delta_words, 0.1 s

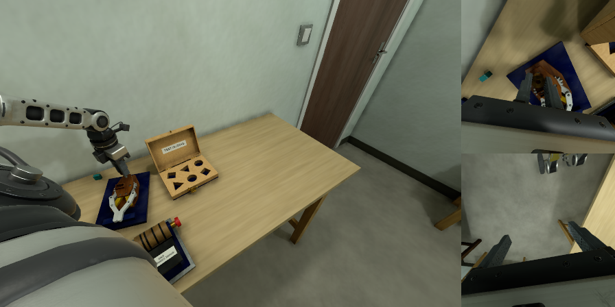R 393 75 -35, 0 100 0, -82 0 57, 110. L -389 471 438, 0 100 0, 87 0 -49, 23. Base. Head 34 42. Camera 541, 0 66 75, 100 0 0

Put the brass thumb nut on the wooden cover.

R right 0 L left 1 down 3 near 1 close 10 B500500500 E500499
